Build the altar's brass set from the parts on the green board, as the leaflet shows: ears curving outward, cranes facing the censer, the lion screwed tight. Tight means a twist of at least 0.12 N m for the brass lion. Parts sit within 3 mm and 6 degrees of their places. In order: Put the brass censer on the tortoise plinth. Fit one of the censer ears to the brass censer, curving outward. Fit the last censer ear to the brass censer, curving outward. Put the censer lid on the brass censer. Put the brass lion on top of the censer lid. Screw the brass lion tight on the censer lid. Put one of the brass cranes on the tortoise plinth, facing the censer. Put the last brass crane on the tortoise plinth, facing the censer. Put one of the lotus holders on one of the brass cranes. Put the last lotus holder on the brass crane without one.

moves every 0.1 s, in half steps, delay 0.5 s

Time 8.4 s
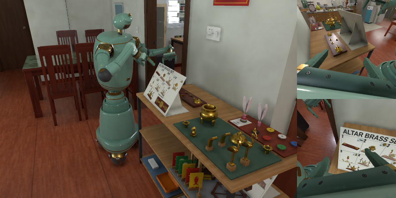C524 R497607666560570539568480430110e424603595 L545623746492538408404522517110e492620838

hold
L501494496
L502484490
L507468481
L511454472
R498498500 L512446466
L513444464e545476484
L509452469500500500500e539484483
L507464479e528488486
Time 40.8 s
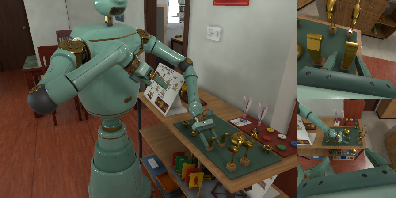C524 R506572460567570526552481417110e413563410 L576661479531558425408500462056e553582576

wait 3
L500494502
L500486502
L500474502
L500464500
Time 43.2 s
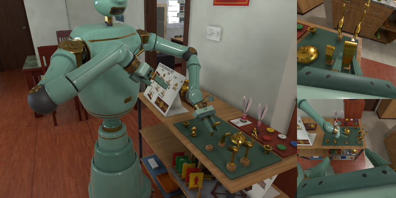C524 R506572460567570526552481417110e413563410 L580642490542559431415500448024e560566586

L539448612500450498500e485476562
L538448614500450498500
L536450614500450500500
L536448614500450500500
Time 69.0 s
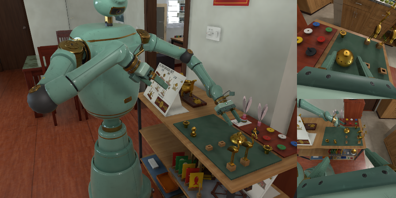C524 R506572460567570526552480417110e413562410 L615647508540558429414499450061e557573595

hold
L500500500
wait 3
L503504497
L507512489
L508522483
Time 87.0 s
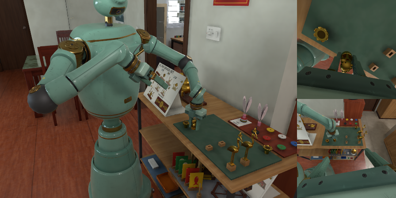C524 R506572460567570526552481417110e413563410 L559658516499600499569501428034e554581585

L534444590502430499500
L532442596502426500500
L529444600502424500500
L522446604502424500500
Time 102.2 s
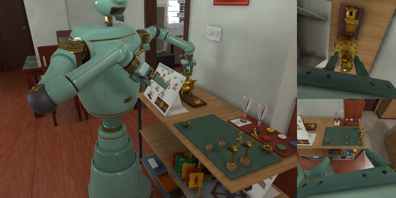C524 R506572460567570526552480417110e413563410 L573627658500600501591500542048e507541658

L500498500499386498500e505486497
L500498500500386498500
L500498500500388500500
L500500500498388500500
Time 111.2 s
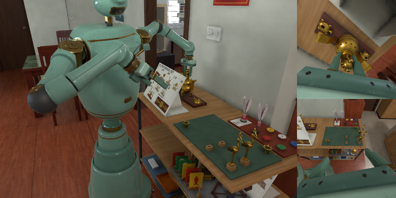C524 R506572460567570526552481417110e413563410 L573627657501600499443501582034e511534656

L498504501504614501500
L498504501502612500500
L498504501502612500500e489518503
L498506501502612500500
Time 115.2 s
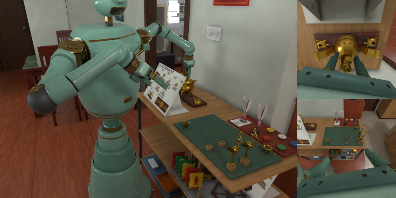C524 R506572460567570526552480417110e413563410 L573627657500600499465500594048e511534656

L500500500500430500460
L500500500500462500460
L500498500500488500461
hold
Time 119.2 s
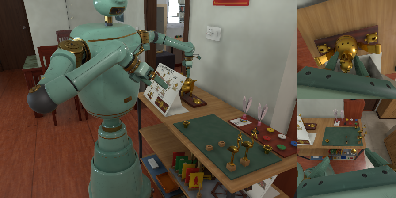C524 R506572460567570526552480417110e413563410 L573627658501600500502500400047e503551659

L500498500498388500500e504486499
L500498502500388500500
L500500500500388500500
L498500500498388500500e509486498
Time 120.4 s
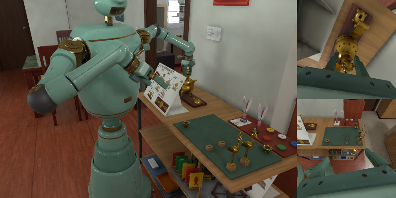C524 R506572460567570526552480417110e413563410 L573627658500600500573500568047e508540658

L500498500498388500500e507486496
L500498500498392500500
L500500500500410500500
L500500500500432500460
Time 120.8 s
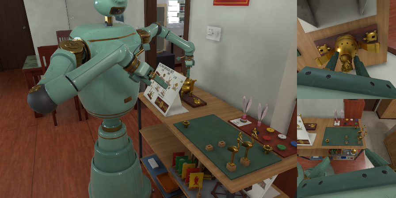C524 R506572460567570526552480417110e413563410 L573628657500600500487500599047e510536656

L500498500500462498460
L500498500500488500465
L500498500500500500500
hold
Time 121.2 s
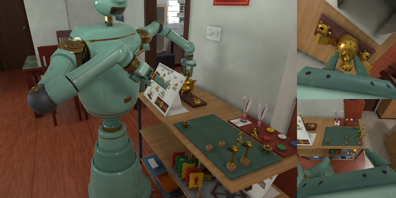C524 R506572460567570526552480417110e413563410 L573627658500600499426501567047e512533656

hold
hold
hold
hold
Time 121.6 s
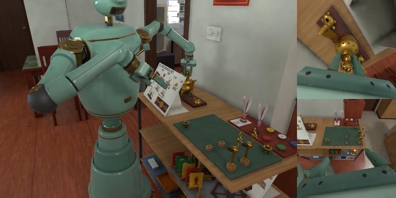C524 R506572460567570526552480417110e413563410 L573628657500600499412500547034e513532655

hold
L498498500500522500500
L498500500500548500500e493512504
L498500500500572500500
L498500500500588500500
L498502500500596500500
L500502500502598500500e490520506
L500502500502598500500
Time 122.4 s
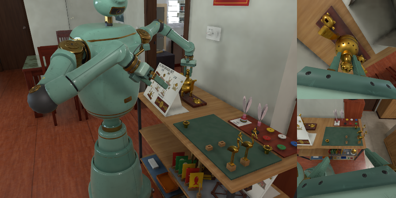C524 R506572460567570526552480417110e413563410 L573628657500600499418500557034e512533655

L498504501500596500500
L498504501502596500500
L498506501502598500500
L498506501502598500500e491518504
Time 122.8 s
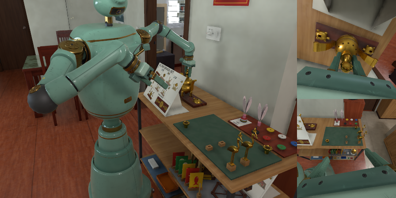C524 R506572460567570526552481417110e413563410 L573627657500600499462501593034e511535656

L498508501502596500500
L498508501502588500500
L498508501502578500500
L500508502502574500500e493518502
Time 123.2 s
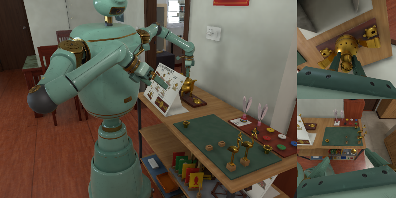C524 R506572460567570526552481417110e413563410 L573627657500600499534501594034e509538657

L500510502500574500500
L499510504500574500500
L499510504500574500500
L500510502502574500500
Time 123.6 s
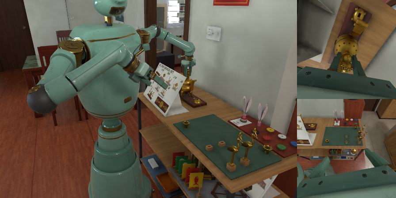C524 R506572460567570526552481417110e413563410 L573627657500600500590500543034e507541658

L498510501502574500500e491516502
L498510501500574500500
L500512502500570502500
L500512502500544502500
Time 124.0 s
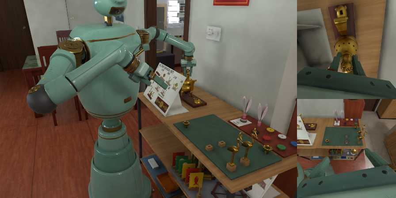C524 R505572459567570526552481417110e413563410 L573627657501600500599499489034e506544658

L500512500500516500500
hold
hold
L500508500500516502500
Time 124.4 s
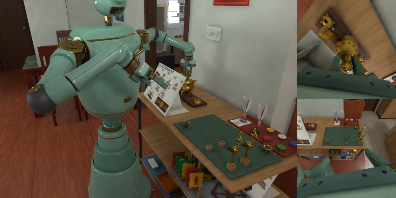C524 R506572460567570526552480417110e413562410 L573627657501600500583499444034e505546658

L500508500500532502500
L500506500500536500500
L498504500500534500500e496514501
L498504500500522500500
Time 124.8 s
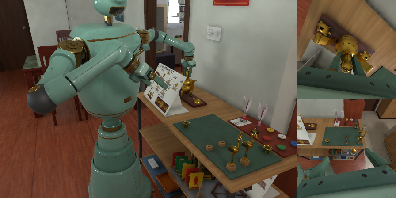C524 R505572459567570526552481417110e413562410 L573627657501600501570500429034e505547658

hold
hold
L500502500500500500524
hold
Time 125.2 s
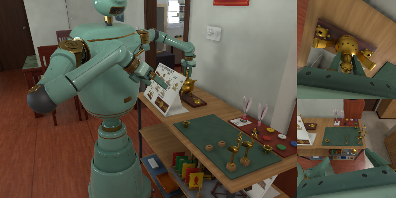C524 R506572460567570526552481417110e413562410 L573628657501600500556500417034e505547659

L500498500
hold
hold
L500500502
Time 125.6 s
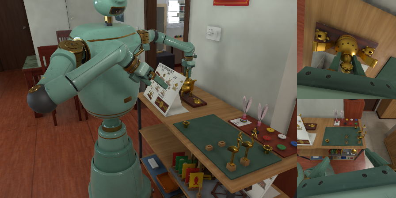C524 R506572460567570526552480417110e413563410 L573628657501600500547500412039e504549659

hold
hold
hold
L500492500
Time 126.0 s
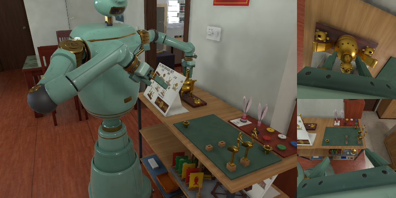C524 R506572460567570526552480417110e413562410 L573628657501600500547500412058e504549659

L500482500
L498470500
L498458500
L499446496500502500500
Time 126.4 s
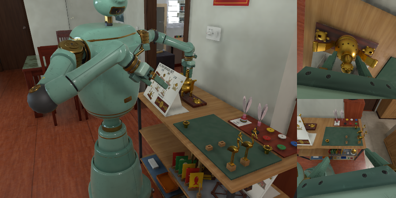C524 R506572460567570526552480417110e413562410 L573628658501600500548500412058e504549659

L499438494500504498500
L500438492500506498500
L502444490500510498500e489492502
L503458488503510497500e489498502
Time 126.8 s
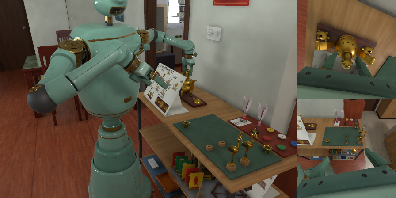C524 R506572460567570526552480417110e413562410 L573621657501600500548500412058e502547659

L503470488503508497500
L502484492500506498500
hold
L500498500
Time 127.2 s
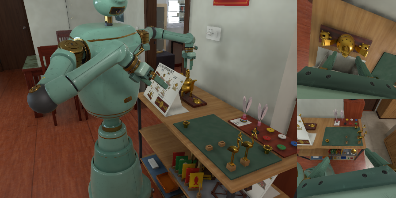C524 R506572460567570526552480417110e413562410 L573610656503600501544500410058e500543660

hold
B500500499
B499498491
B497494476
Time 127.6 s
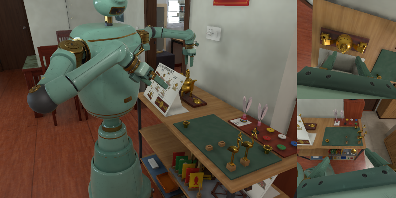C524 R506572460567570526552480417110e413563410 L574604654505600502539500408058e499543660

B495489460
B493486446
B492485438
B492484434
B492484436
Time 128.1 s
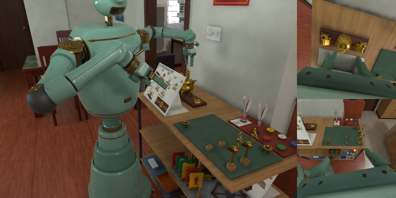C524 R505572459567570525551480416110e411563410 L575605653505600502538500407058e499543659

B493486443
B494488455
B496492470
B498497487
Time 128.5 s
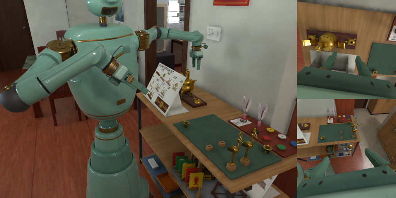C524 R486572447570570515538481410110e386563413 L584604628505600501524500403058e511543646

hold
hold
hold
hold
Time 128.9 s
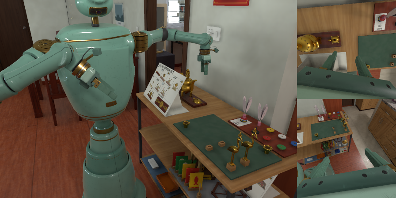C524 R462572438572569503522481404110e359563421 L590604599505600500507500400058e521543629

hold
hold
L501504486501502496503
L500506467500504492500
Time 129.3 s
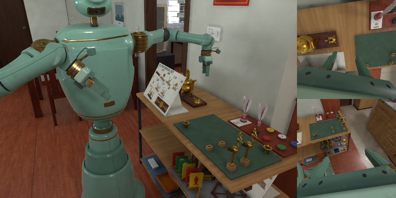C524 R460572437572570501520480404110e355563423 L591605596505600500504500400058e523543627

L501510445501508488494
L503516427500512482500
L504522406499516477500e517516490
L502524389500520475500e527516484
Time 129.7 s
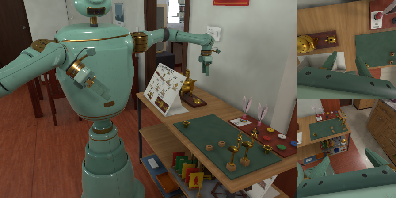C524 R460572437572570501520480404110e355563423 L591604596505600500505500400058e522543627

L501524383497524477500e540512473
L502526381497526479500e545512468
L501528383496528481500
L501528383495530480500
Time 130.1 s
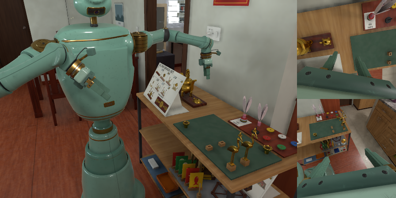C524 R460572437572570501520480404110e355563423 L591608582517599499497500400055e525545626

L500526381494532482500
L498526380494532482500
L498528380492532484500
L500528381490532483500
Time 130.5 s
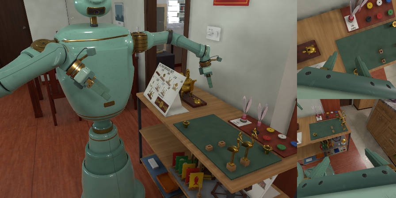C524 R460572437572570501520480404110e355563423 L591613557532594494479500402055e535547618

L500526383490532483500
L498526380489532485500
L498526380489532485500e540504413
L498526380487532485500e532510411
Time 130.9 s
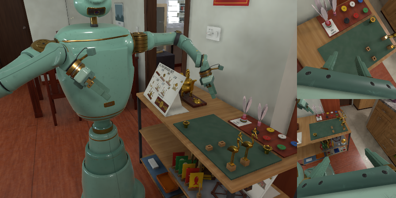C524 R460572437572570501520480404110e356563423 L591619534541590483460501408055e544547608

L498522380485532484500e525514415
L496526380483532486500
L499522378479532483500
L500522383478534482500
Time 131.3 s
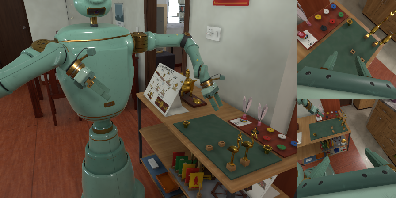C524 R460572437572570501520480404110e356563423 L589626505544582464437500422055e556548586

L499518395479530487500
L498514413480526489500
L500510440485518492500
L502508466491510496500
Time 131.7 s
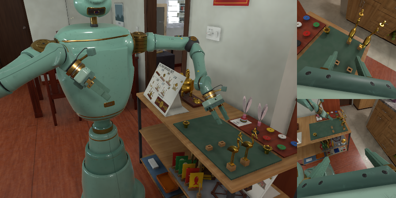C524 R460572437572570501520480404110e355563423 L588631481542573447422500437055e560551572

L502502482495504497500
L502500492497502497500
L501500496
hold
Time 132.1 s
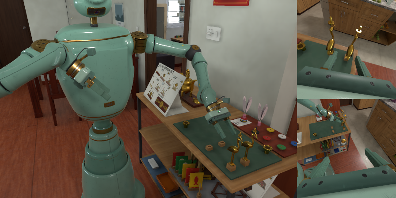C524 R460572437572570501520480404110e356563423 L587635456534559426409499458055e559563556

hold
hold
hold
L501506496
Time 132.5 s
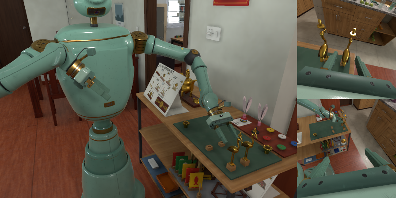C524 R460572437572570501520481404110e356563423 L587636453532556423408500461055e558565555

L505516489500502500500
L508524483
L509528480
L509530480
L509526480
L507522481
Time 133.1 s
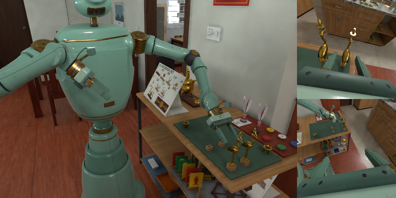C524 R460572437572570501520480404110e355563423 L587637452532555423408499461055e557567553

L506520485
L505516489
L504508493
hold
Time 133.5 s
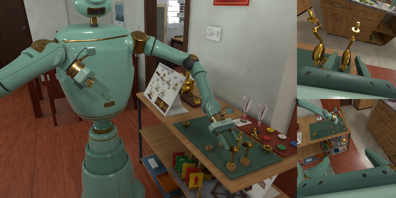C524 R460572437572570501520481404110e355563423 L589644447531555423407499462055e554573546

L500500500
L498500501500500500460
L500500502500500500460
L500500500500500500460
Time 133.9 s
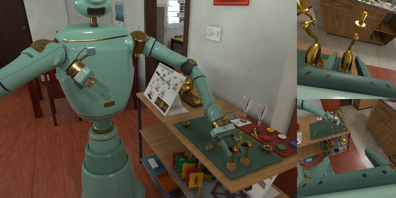C524 R460572437572570501520481404110e356563423 L591647444531555423407499462055e552576543

L500498500500500500478
hold
hold
hold
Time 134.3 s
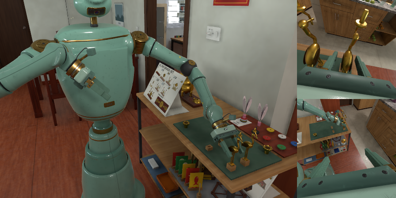C524 R460572437572570501520481404110e355563423 L591648443531555423407500462037e552577542

L500494500
L500486500
L500470500498500500500
L500458500
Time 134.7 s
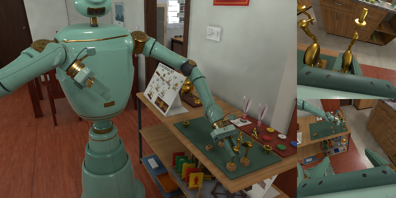C524 R460572437572570501520481404110e355563423 L591648443531555423407499462023e552576542

L500448500
L500444500
L498454500
L500468500
L498482500
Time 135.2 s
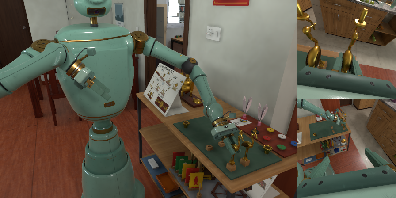C524 R460572437572570501520481404110e355563423 L591644443531555423408499462023e553574543

L500492502
hold
hold
hold
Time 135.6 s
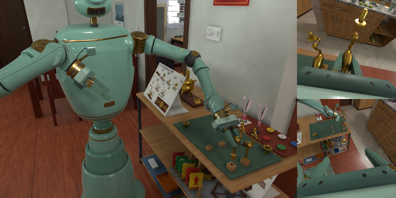C524 R460572437572570501520481404110e355563423 L591634443531555423407499462023e557564545

hold
hold
hold
L498498500
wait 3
L499484504498506500500
L499468504494514499500
